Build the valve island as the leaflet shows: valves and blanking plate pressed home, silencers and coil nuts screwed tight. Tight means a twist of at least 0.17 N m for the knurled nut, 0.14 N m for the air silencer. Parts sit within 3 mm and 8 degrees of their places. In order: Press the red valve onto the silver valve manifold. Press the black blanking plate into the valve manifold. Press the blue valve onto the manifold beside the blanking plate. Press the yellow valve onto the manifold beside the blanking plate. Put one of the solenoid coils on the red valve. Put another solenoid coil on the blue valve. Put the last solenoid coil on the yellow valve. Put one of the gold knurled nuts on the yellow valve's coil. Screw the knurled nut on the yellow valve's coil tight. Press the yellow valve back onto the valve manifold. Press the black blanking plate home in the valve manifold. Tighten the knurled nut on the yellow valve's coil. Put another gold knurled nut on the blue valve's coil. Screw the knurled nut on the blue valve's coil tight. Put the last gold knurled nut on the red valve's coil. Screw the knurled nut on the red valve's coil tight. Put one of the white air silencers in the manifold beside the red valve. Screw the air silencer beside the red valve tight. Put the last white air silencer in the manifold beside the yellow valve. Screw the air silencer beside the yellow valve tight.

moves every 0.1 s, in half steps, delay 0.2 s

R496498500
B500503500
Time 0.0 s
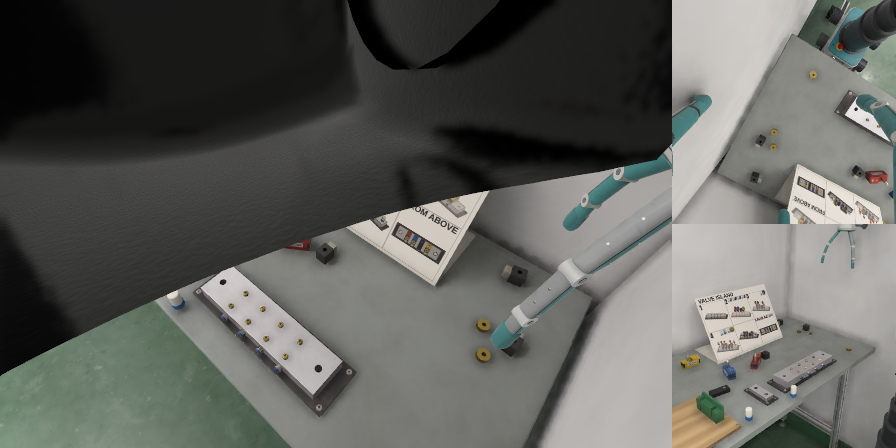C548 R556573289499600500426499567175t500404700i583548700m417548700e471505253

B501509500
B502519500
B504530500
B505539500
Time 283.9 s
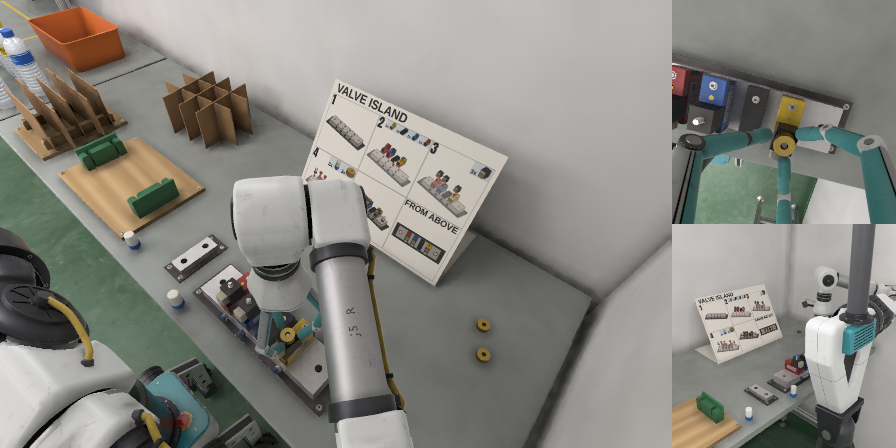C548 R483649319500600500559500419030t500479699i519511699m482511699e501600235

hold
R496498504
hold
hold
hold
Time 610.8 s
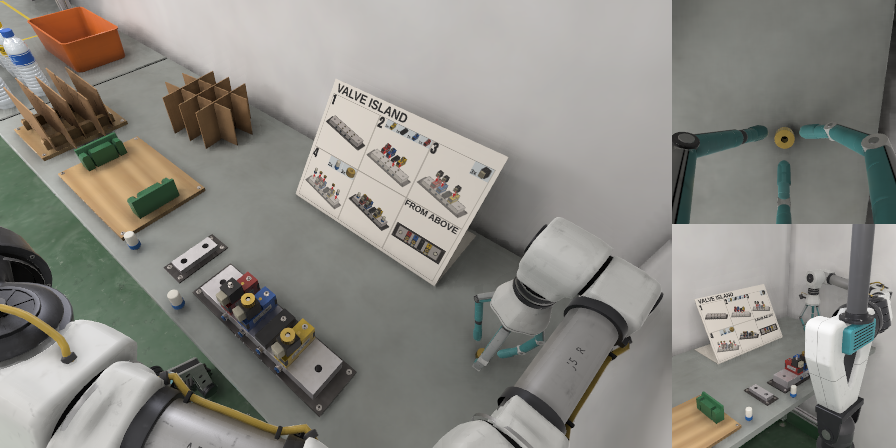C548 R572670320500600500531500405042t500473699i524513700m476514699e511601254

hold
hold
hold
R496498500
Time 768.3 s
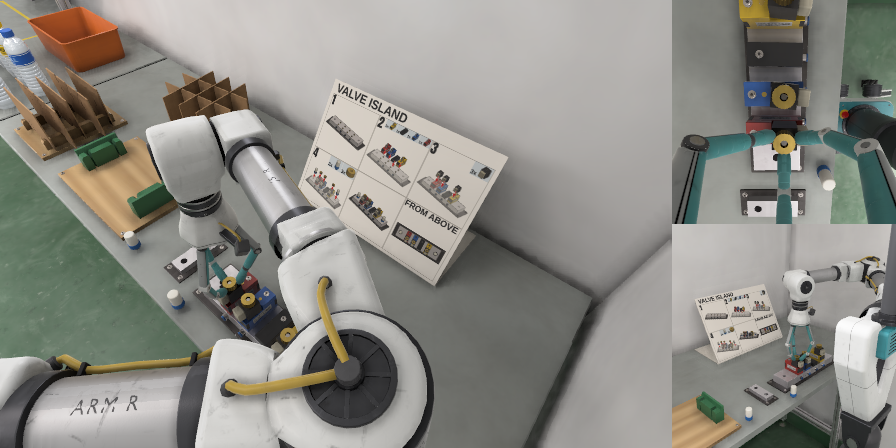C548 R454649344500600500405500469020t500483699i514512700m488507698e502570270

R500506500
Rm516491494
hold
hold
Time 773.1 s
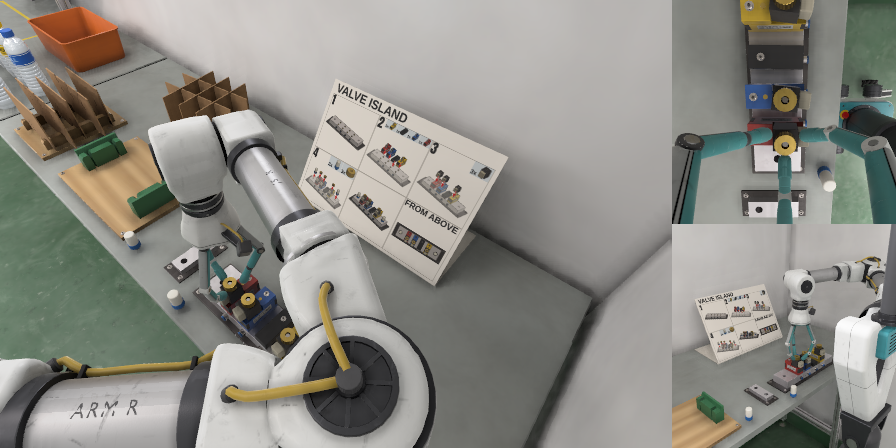C548 R455648343500600500405500469031t500478699i520515699m484510698e502570269

Rt500498500i501498500m496502501
Rm497501501
hold
Rt500502500i498498500m501499500
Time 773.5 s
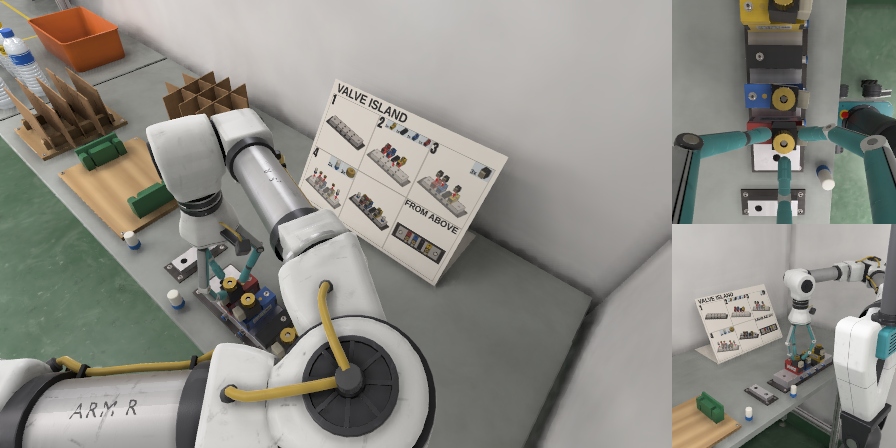C548 R454648343500600500405500469036t500476699i521513699m479512699e502570269

Rt500504500i496497500m504498500
hold
Rt500504500i496498500m504498500
Rt500504500i496498500m504498500
Ri496498500m504498500
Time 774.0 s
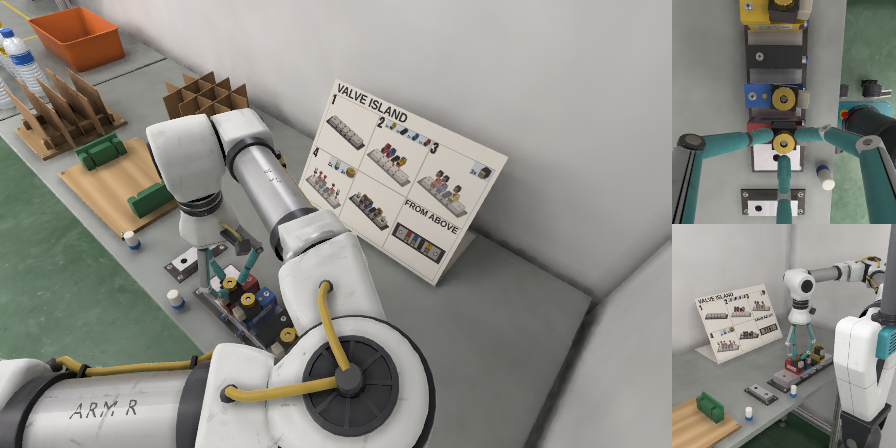C548 R454648343500600500405500469026t500480699i517510699m483510699e502570269

Rt500499500i500499500m504498500
Rt500503499i495497498m505497498
Rt500511497i486492495m513492495
Rt500514496i483490493m516490493
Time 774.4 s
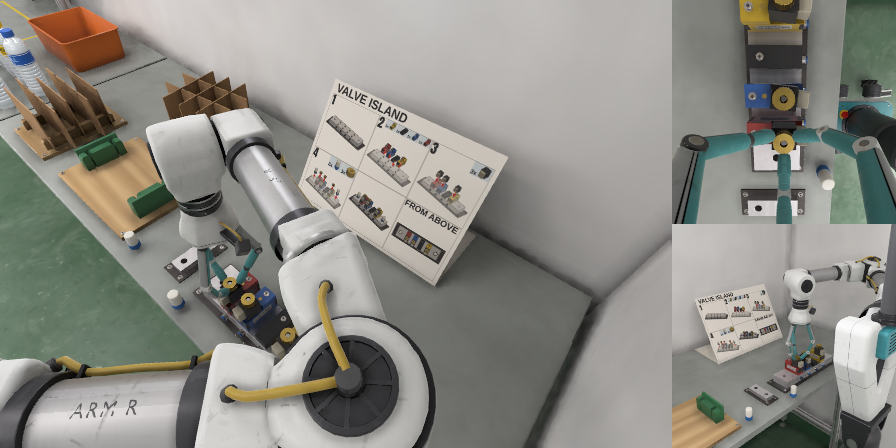C548 R454648343499600500405500469021t500482699i515509699m486508699e502570269

Rm516491493
Ri484490493m517491493
Rt500512496
Rt500513496i483489493m518491493
Rm518490493
Ri482489493
Rt500514495m519490492
Ri481488492m520490492
hold
Rt500515495i480487492m521489492
Rm521489491
Ri479487491m522489491
Rt500516494
R498498500500506500500i478486490m523488490
R498498500500512500500
R498498500500516500500t500516494m524488490
R498498500500518500500
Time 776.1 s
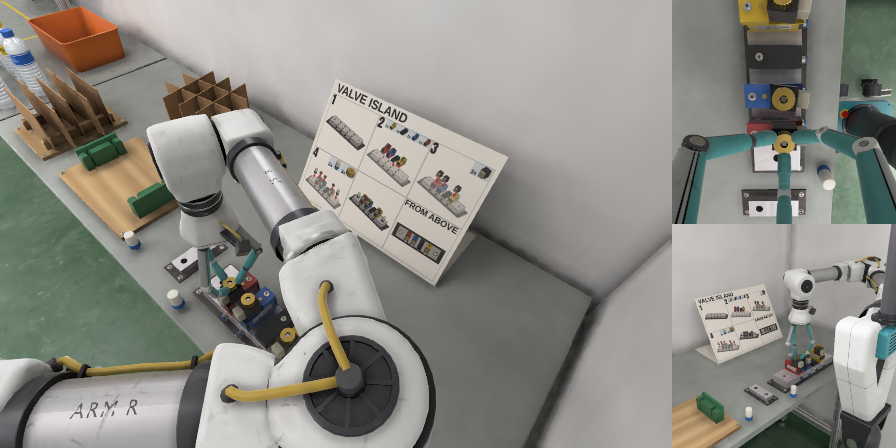C548 R455648343499600500404499472019t500484698i514508699m487508699e502570269

R496498500500518498500
R496498500500518498500i476487490m522486490
R496496498500512498500
hold
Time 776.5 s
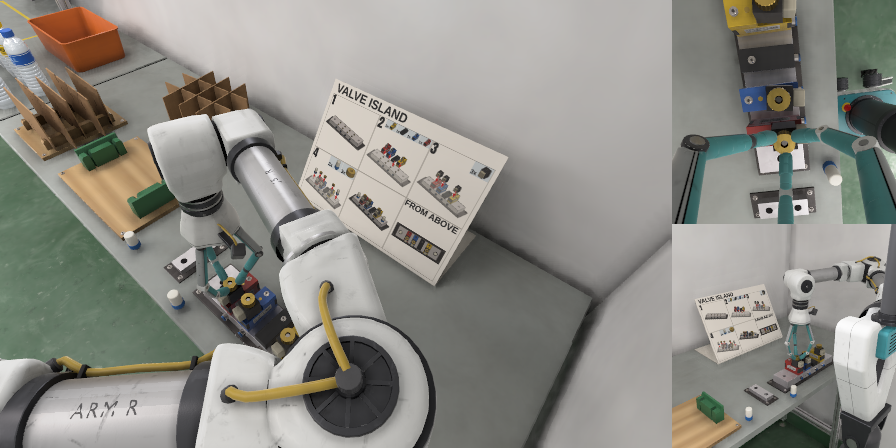C548 R455648343500600500401500483019t500484698i515507699m488509699e502570269

R498498498500502500500i475489490m521485490
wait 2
R496496500500504500500i474490490
R496496500500510500500m520484491
R496496500500514500500
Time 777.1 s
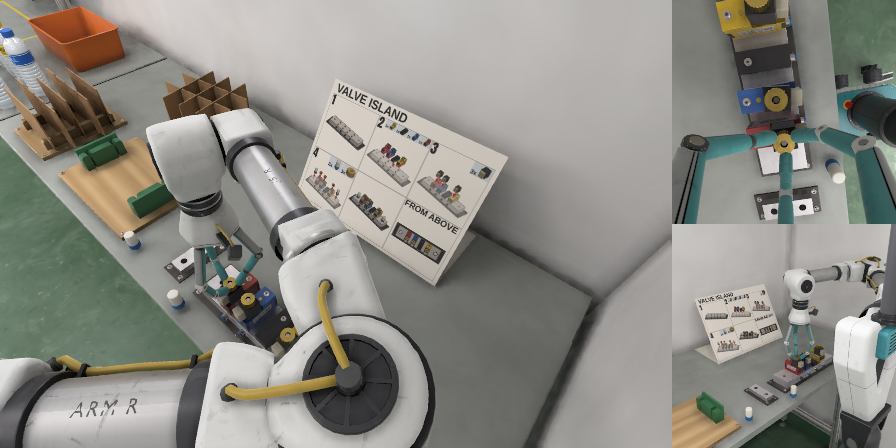C548 R455648343500600500401500486018t500484698i515507699m488509699e502570269

R496498498500516500500
R496498498500516500500i473491489m520483490
R496498498500518500500
R496498500500518500500i473493489m519482490
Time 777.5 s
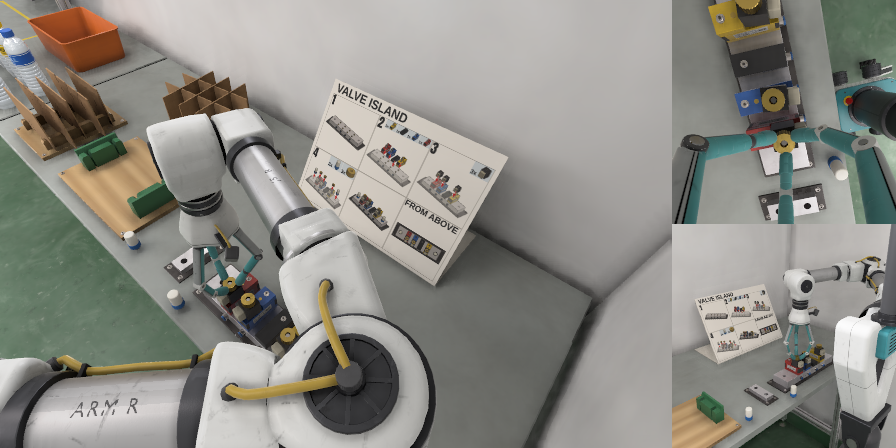C548 R454648343499600500400499494018t500484698i515506699m489510699e502570269

R496498500500518500500
R496498500500514498500
Ri472495490m518480490
hold
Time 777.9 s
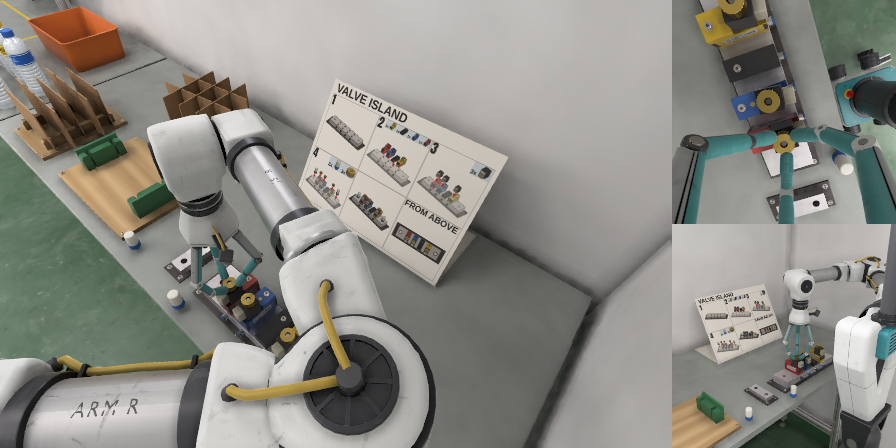C548 R454648343499600500400499504019t500484698i515506699m489510699e502570269

R496498500500502500500t500516495i472496490m517479490
hold
Ri471497490m517478490
hold
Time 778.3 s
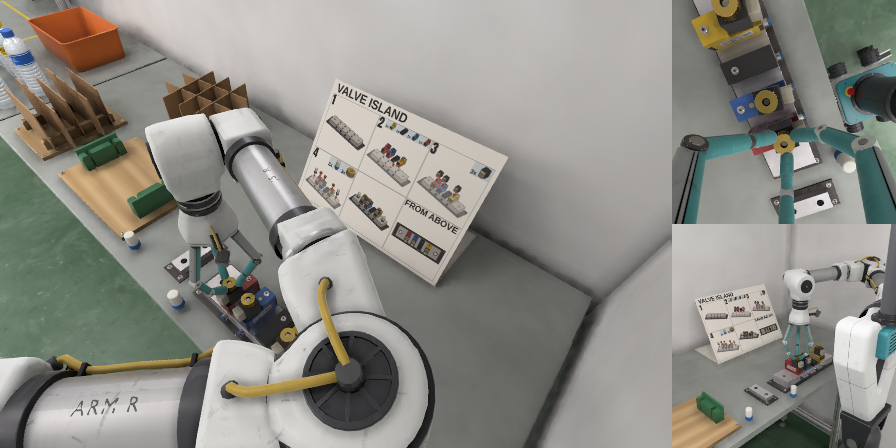C548 R454648343500600500400500506019t500484698i515506699m489510699e502570270

hold
Rm517478490
hold
hold
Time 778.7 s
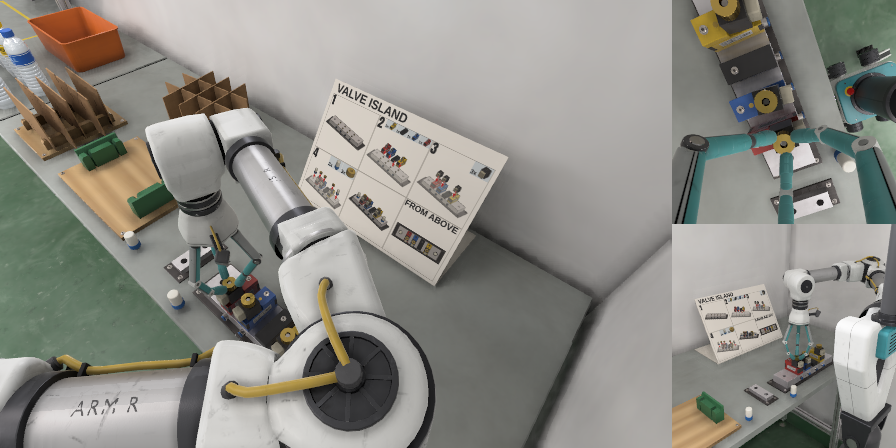C548 R454648343500600500400500506019t500484698i514507699m488510699e502570270

Ri471497490m516477490
hold
hold
hold
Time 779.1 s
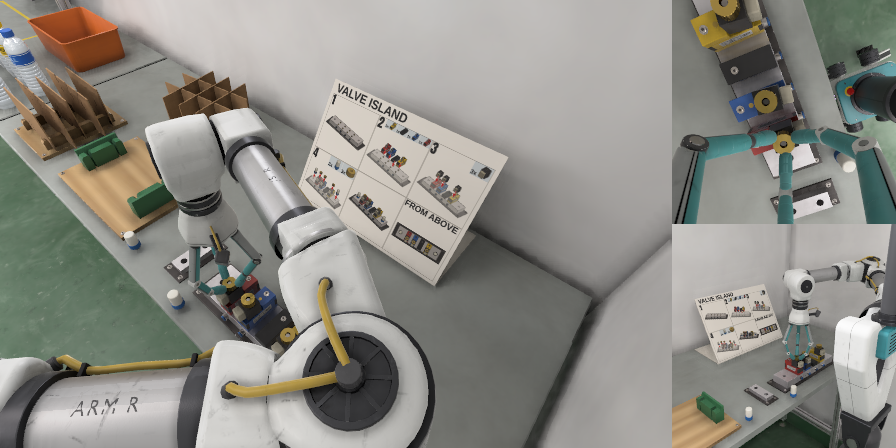C548 R454648343500600500400500506019t500484698i513508699m487508699e501570270

hold
Rt500509497i485497495m510488495
Rt500501500i498500500m501499500
Rt500499500i501500500m500501500
R498498500t500499500i501501500m499500500
Rt500498500i501501500m498500500
Rt500498500i501502500m497501500
Rt500491500i507505500m492504500
Rt500492501i508505500m492504500
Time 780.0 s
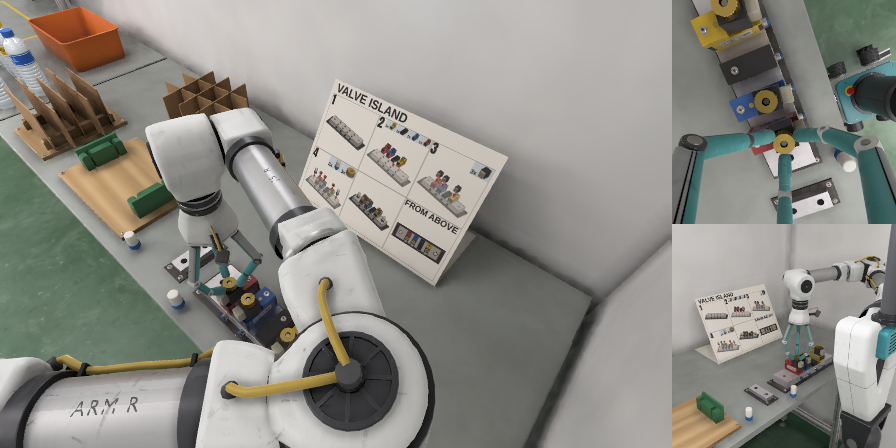C548 R454648343500600500400500506024t500481698i516509699m485509699e502570270

Rm494503500
Rt500498501
hold
R498496500m499500500
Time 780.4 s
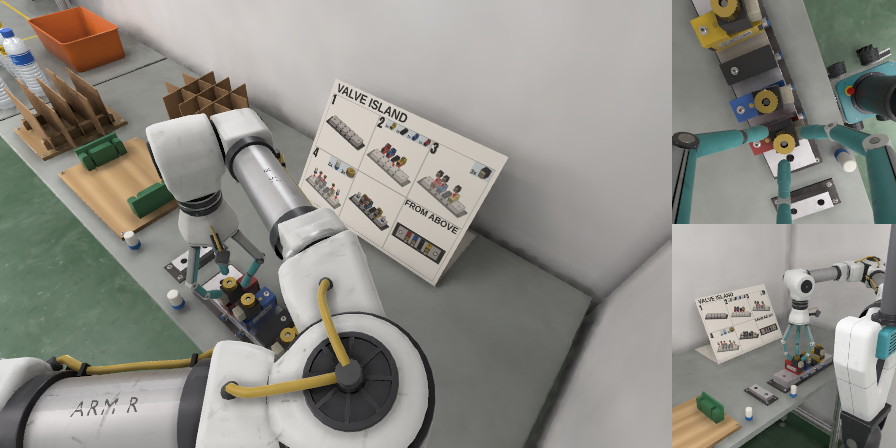C548 R454648343500600500400500507043t500472700i524514699m476514699e502570270

R498494500
R498490500
hold
hold
hold
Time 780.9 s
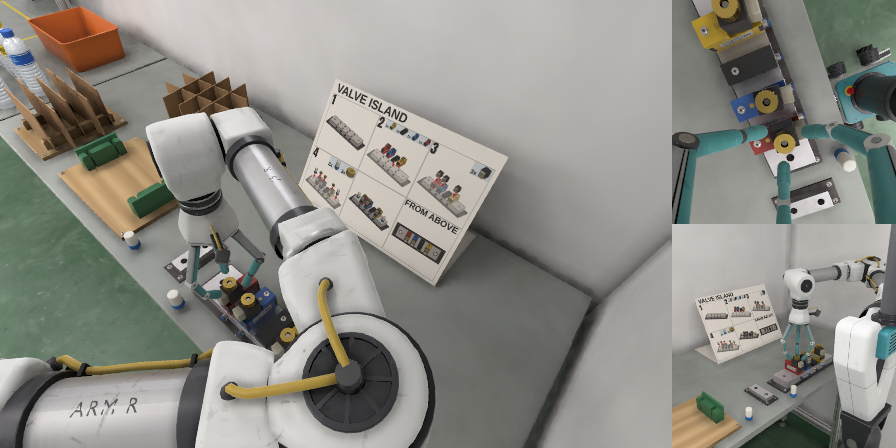C548 R454647343500600500400500507044t500472700i524515699m476514699e501570269

R496486500500496500500e501510492
R492476501500492500500
R482472502502482500500
R472474503500474500500
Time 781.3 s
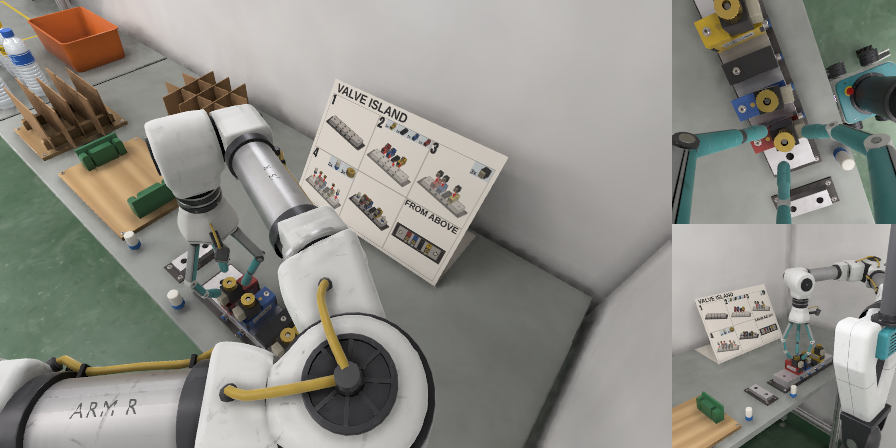C548 R454646343500600500400500505044t500472700i524515699m475514699e502570269

R456484504500468500500
R444494505500466500500
R434502506500466500500
R430504506500468500500
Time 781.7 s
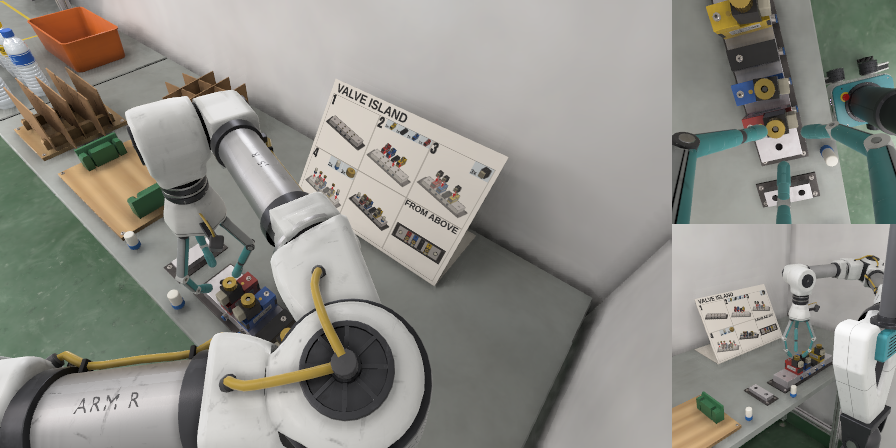C548 R448643344500600500401500487044t500472700i524515699m475514699e501569274

R430504506500468500500
R432504506500468500500e493492551
R434510506500468500500
R438516504500468500500
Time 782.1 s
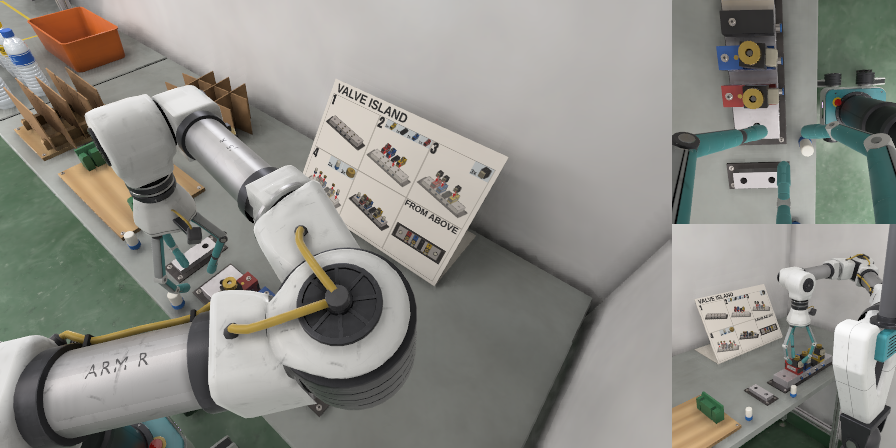C548 R437644345500600500405500467044t500472700i524515699m475514699e500567285

R442528503500468500500
R450536503500470500500
R462548501500474500500
R474552500500478502500
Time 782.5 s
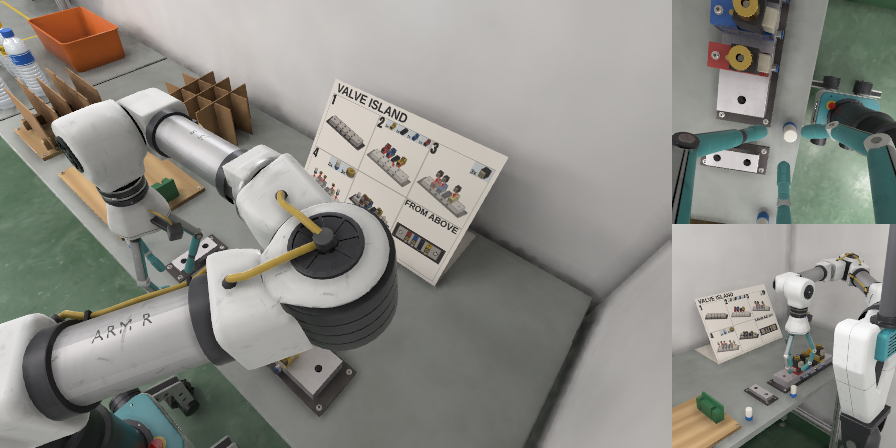C548 R427648346500600500414500450044t500472700i524515699m475514699e498568296

R486550499
R492538499
R496522498
hold
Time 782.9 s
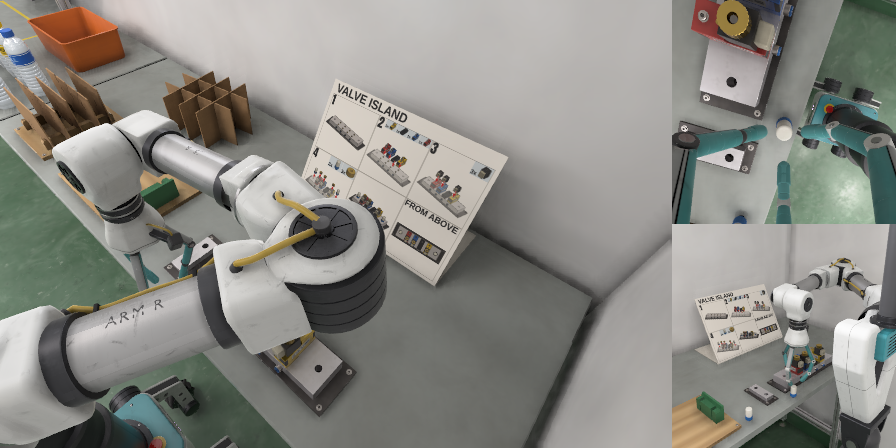C548 R424657346499600500419499441044t500472700i524515699m475514699e498573300

hold
hold
R498504500t500503500i498498500m502499500e504512496
R498510498t500504499i496497499m504498499
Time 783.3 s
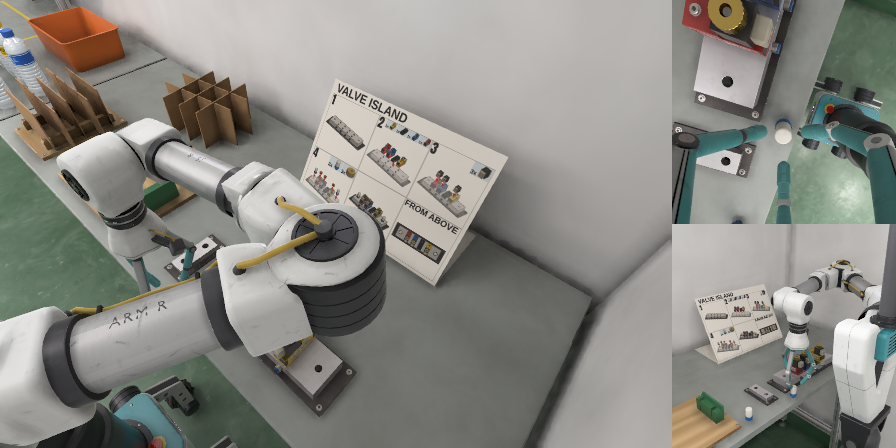C548 R424658346499600500419499441044t500472700i524515699m475514699e498574300

R500518498t500507498i491495498m509495498
R500518500t500501500i499500500m501500500
R498520498t500498501i502501501
R498516500
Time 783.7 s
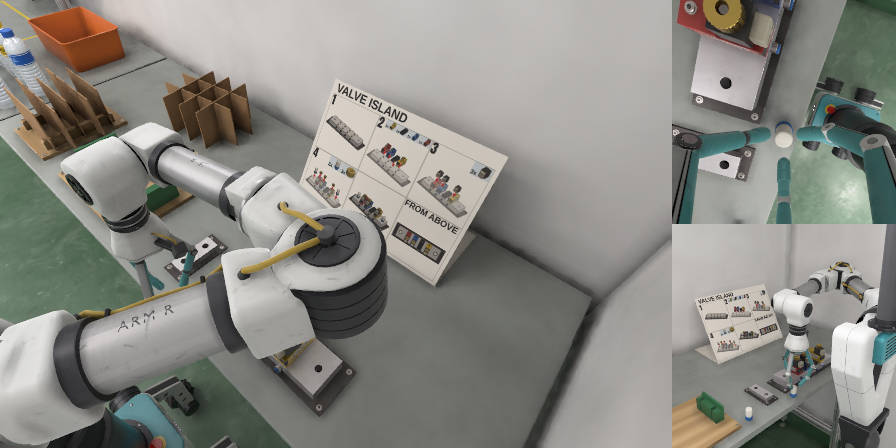C548 R424661346499600500419499442030t500478698i518511698m482510698e498577300

R498510500
hold
hold
hold
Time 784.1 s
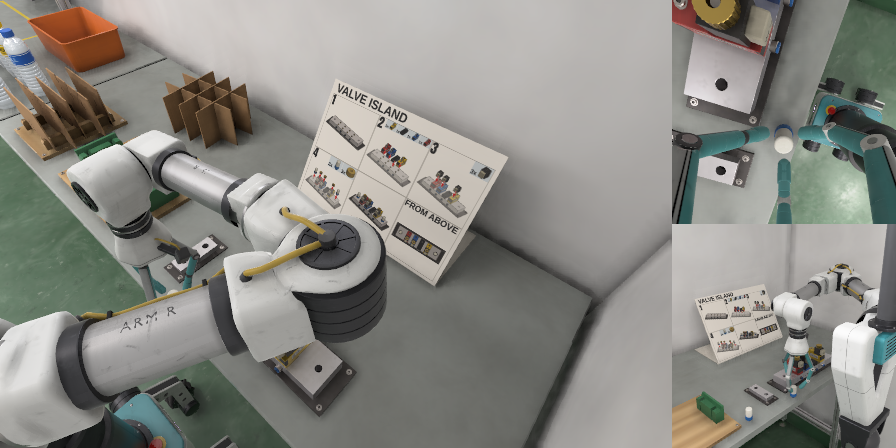C548 R424664346499600500419499442037t500475700i521512699m479513699e498578300

R498498500t500503500i498499500m501499500
R498498502t500505500i496498500m503498500
Rt500505500
R498500500t500505500i496498500m503498500
Rt500505500i496498500m503498500
Rt500505500i496498500m503498500
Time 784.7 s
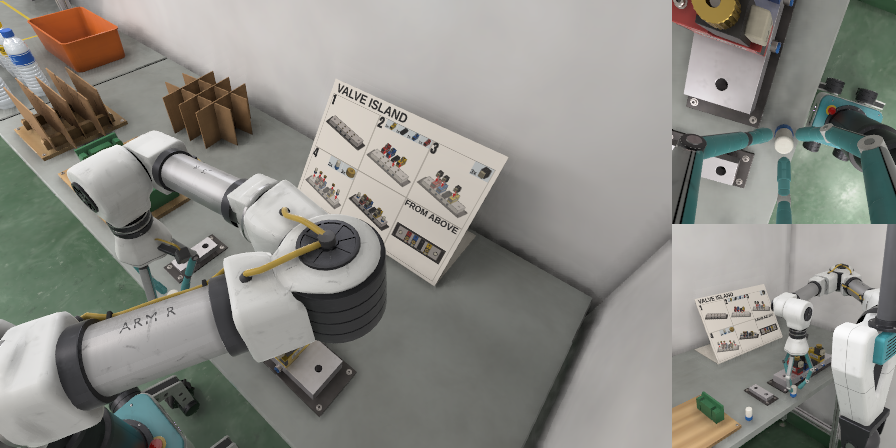C548 R424664346499600500419499442029t500480699i518510699m481511699e498578300

R498498500t500505500i496498500m503498500
Rt500505500i496498500m503498500
Rt500501500i500499500m500500501
Rt500504498i495496498m505497498
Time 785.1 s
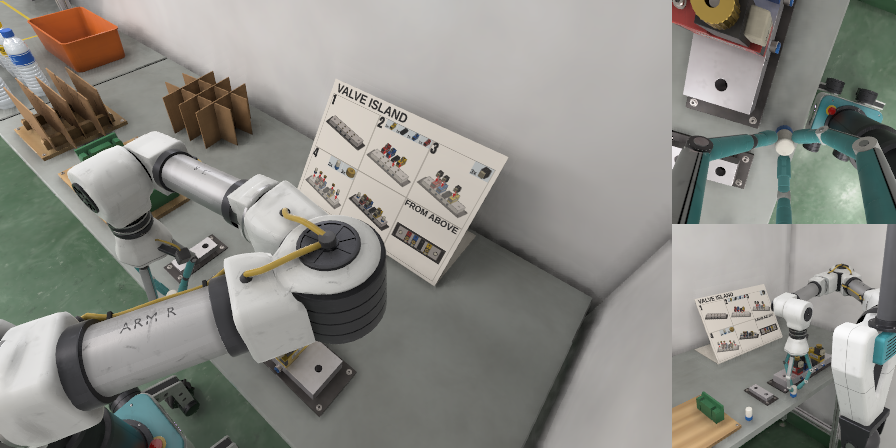C548 R424664346499600500419499442020t500486700i514509700m484509699e498578300

Rt500508497i490493496m511494496
Rt500510496i488493495m513493495
Rt500509497m511493496
hold
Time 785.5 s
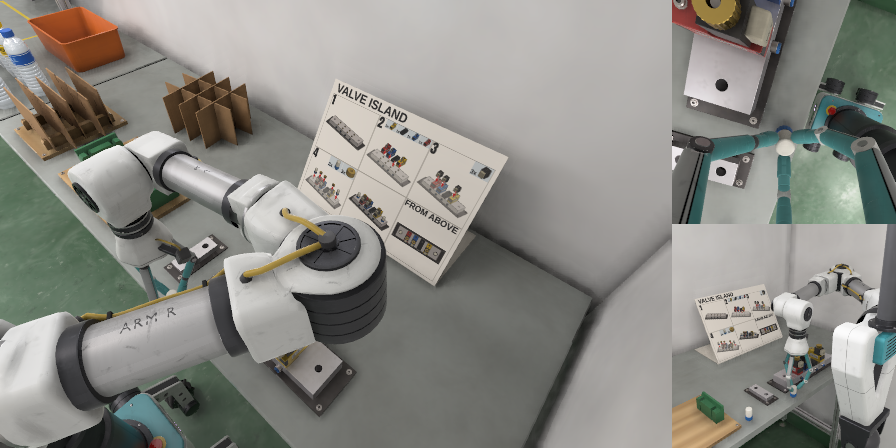C548 R424664346499600500419499442017t500487699i513507699m485509699e498578300

Rm511493496
R496496500
R496490500
R498480500
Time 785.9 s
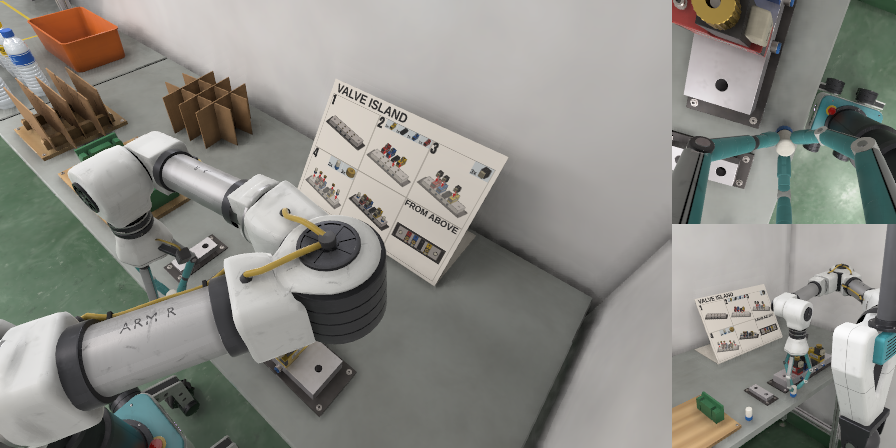C548 R424664346499600500419499442017t500488699i513508699m485509699e498578300

R498466500
R500456502
R509454507500500498500
R519458512
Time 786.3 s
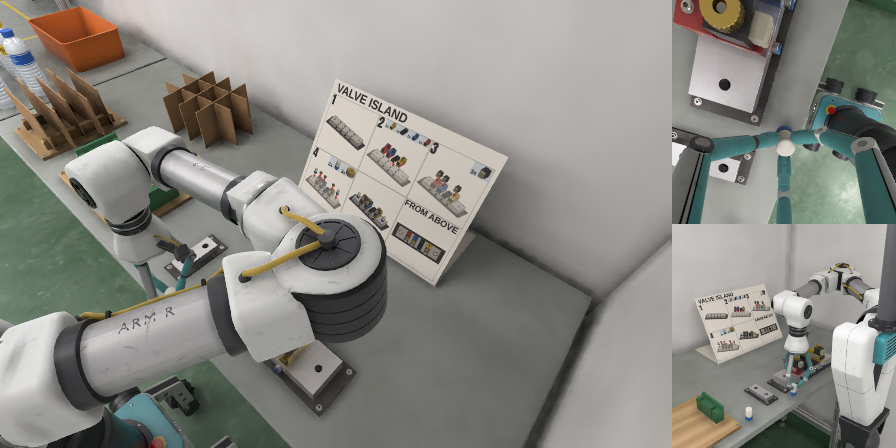C548 R424660346499600500419499442017t500488699i513508699m485509699e498576299

R530466515t500508498i488495496m512493496
R538474517500502500500
R542484518
R544490518500504500500
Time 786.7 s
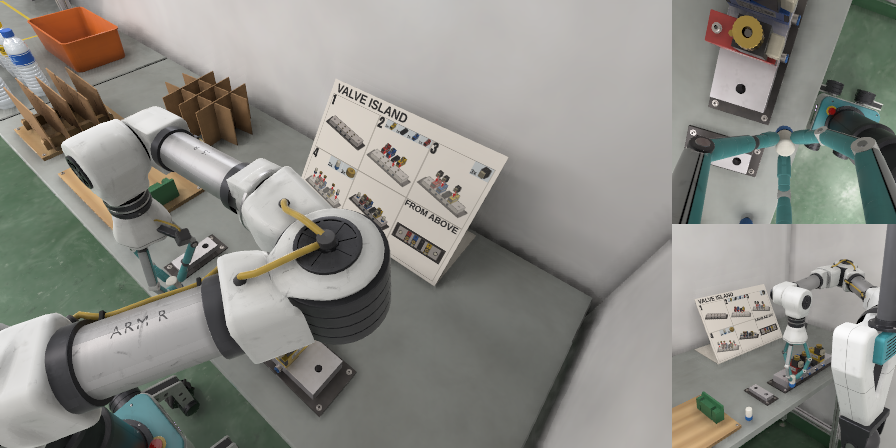C548 R428653348500600500419500442017t500488699i513508699m485509699e499573295

R546494516
R548496516
R548500518500502498500
R544502518
